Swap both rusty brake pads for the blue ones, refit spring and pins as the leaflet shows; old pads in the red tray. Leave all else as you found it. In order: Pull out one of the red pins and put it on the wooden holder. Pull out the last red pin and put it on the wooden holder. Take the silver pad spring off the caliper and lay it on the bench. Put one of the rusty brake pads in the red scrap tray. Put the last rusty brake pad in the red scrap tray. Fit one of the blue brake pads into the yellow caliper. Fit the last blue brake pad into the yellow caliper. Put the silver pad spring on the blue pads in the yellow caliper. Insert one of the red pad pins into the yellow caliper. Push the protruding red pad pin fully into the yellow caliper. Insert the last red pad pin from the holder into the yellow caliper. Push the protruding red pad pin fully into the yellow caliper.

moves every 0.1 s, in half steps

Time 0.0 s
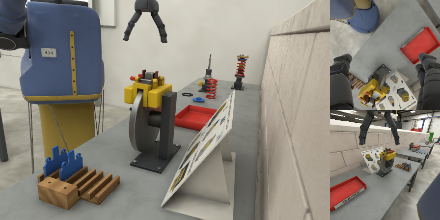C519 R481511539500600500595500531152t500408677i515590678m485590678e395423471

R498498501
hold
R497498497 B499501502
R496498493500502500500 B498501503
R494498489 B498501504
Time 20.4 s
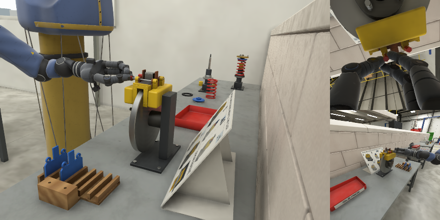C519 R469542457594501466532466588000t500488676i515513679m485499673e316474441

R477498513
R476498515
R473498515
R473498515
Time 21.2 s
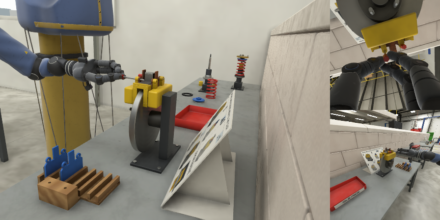C519 R461542461594501466532466588000t500489676i515514679m485499673e311473442

hold
hold
hold
hold
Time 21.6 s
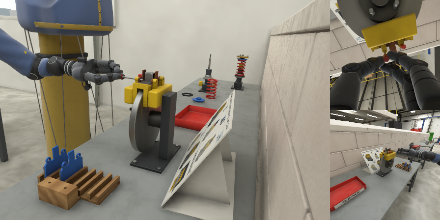C519 R461542461594501466532466588000t500489676i515514679m485499673e311473442

R498496504
hold
R498496504
hold
hold
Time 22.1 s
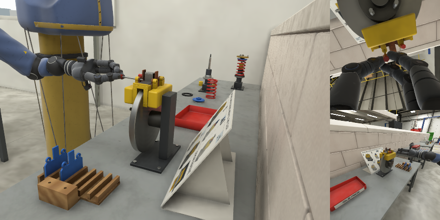C519 R461542461594501466532466588000t500489676i515514679m485499673e311473442

R478496511t500520490i500477489m500493497
R454496520t500517492i500479490m500496498
R437498521t500515494i500481492m500497499
R435502512501500502500t500513494i500482492m500498499
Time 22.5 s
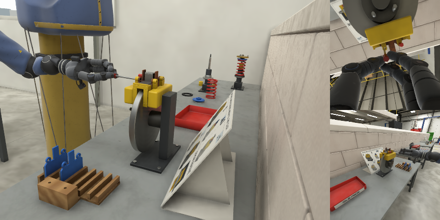C519 R451542464594502466533466588000t500488676i515514679m485500674e302471444

R438506476509500511500t500512495i500483493m500499500
R443512438518500522500t500511495i500484493m500499500e417408506
R456514422523500531500m500500499e412392510
R467514423527500535500t500510496e416398518
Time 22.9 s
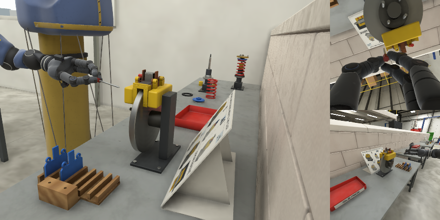C519 R441545453593518467538461584000t500488676i515514679m485501674e290457445

R476510427529502538500i500485494m500500499
R481510430529504538500
R485510432528504540500
R491512432528504540500t500509496i500484493m500500501
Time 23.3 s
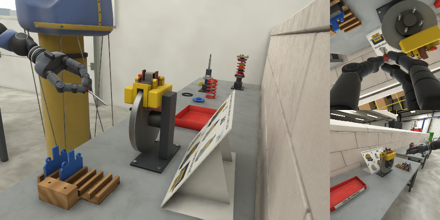C519 R436550436582550472552456573000t500488676i515514679m485501674e277441449

R495512434528506540500
R498514434528508540500
R502514431527508542500m500499500
R507516427528510547500
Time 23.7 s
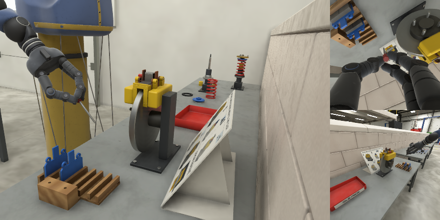C519 R435554423566572479566459563000t500488676i515514679m485501675e282439446

R512520423528512550500e617492447
R518524418528512552500e645496443
R522522417526514551500e658500447
R523524427523514546500e663504456
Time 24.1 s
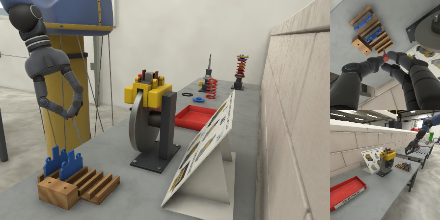C519 R437560405536593491583473549000t500488676i515514679m485501675e308438436

R522524430520512543500
R521522428516510538500
R521524425512510534500
R518524431507508528500
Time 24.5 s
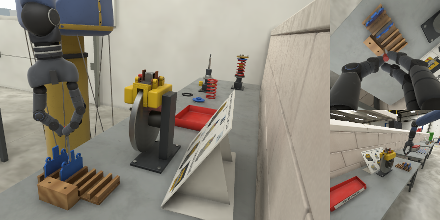C519 R440566389510599502592490539000t500488676i515514679m485501675e339439431

R514520444
R508512462
R500504484498498501500
hold
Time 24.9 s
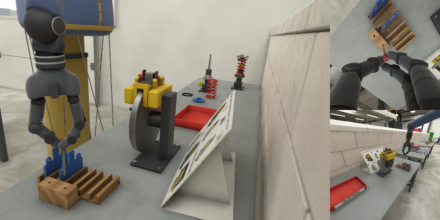C519 R441569379503600504593495538000t500488676i515514679m485501675e352441431

R501498504
hold
hold
hold
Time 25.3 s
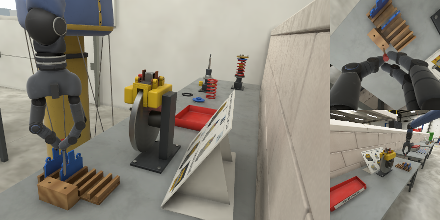C519 R442569380503600503592496538000t500488676i515514679m485501675e353441431

R501498502
hold
hold
hold
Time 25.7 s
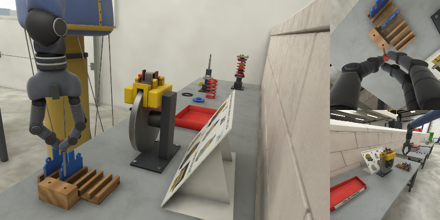C519 R442570379503600503592496538000t500488676i515514679m485501675e353441431

R492514509497500497500
R486530511496500493500
R485532510496500493500
R491524508
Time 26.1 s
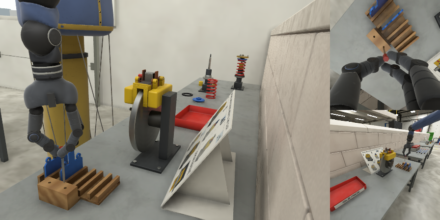C519 R440576381507600502592493538000t500488676i515514679m485501675e348444431

R497518505
R503516503
R504514502
R501514502
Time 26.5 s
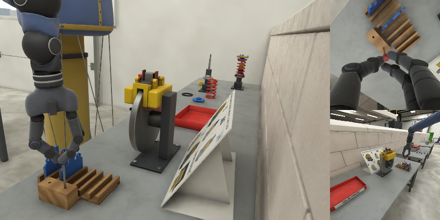C519 R440580381507600502592493538000t500488676i515514679m485501675e349446431

hold
hold
hold
R500496503
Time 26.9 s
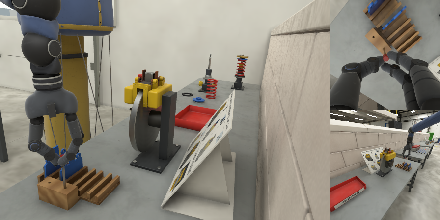C519 R440581381507600501592493538000t500488676i515514679m485501675e349447431

R500500503
R498518504e515512503
R498536504e524520504
R500544503
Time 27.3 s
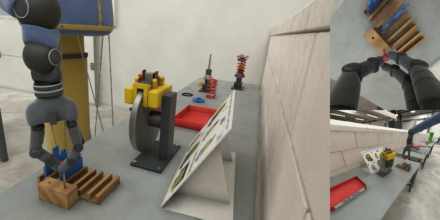C519 R440588381507600502592493538000t500488676i515514679m485501675e352450432

R500540503
R498524504
hold
hold
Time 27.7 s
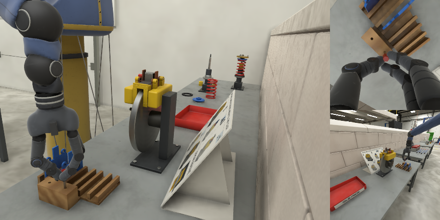C519 R440591381507600502592493538000t500488676i515514679m485501675e352452432

hold
hold
hold
Rt500504499i500491497
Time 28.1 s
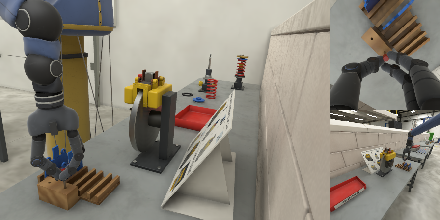C519 R440591381507600501592493538000t500488677i515514679m485501675e352452432

Rt500500501i500499500
Rt500499500i500502500m500502500
Rt500498499i500503499m500503500
Rt500497499i500503499m500505500
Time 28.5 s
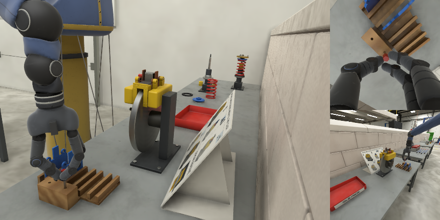C519 R440591381507600501592493538002t500485677i515517679m485503674e352452432

Rt500492499i500507499m500513501
Rt500491500i500507500m500516503
Ri500504500m500514503
Rm500509502
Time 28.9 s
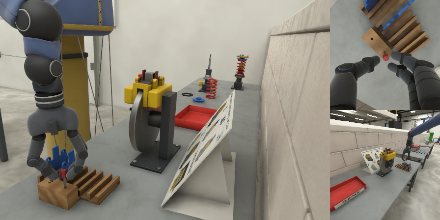C519 R440591381507600501592493538022t500476676i515523678m485519677e352451432

hold
R500484503m500503501
R500462503
R502442519497500497500
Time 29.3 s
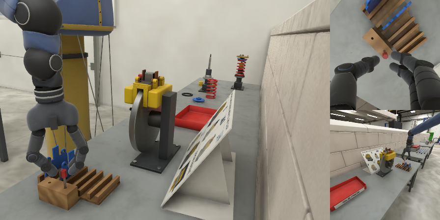C519 R440587381507600501592493538024t500476676i515523678m485522678e351450432

R507430546496498493500
R509434573493494482500e413472499
R511444589489492471500e383482506
R512454599484490462500e365496516
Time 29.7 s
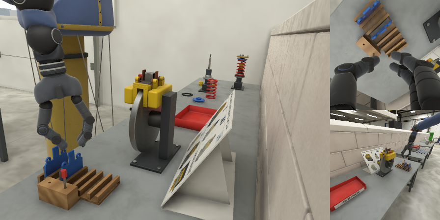C519 R443574396523597494588482543024t500476676i515523678m485522678e332444432

R514456605480488454500e357500525
R517458605476486449500e362502531
R516460604474486449500
R516460601474488449500
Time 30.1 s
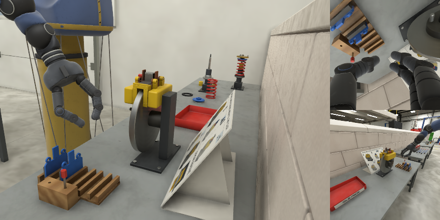C519 R447565418554582481574464556024t500476676i515523678m485522678e305444437

R515464594475488451500
R515466587473490452500
R515468581473492455500
R514470579474492456500
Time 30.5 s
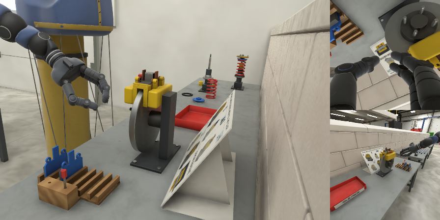C519 R451558435577557473558454568024t500476676i515523678m485522678e292448443

R517472580473494458500
R519470580473496458500e526558500
R522470583471496459500e544572497
R530466589469496456500e564594499
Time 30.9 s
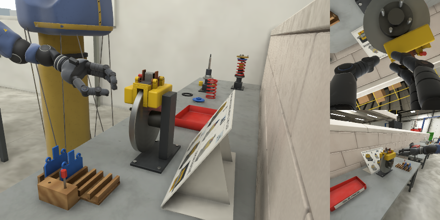C519 R455550452591528468542454579024t500476676i515523678m485522678e296458443

R538466596469498456500e581614503
R544468594473502465500
R548474583480502473500
R544480565489502483500
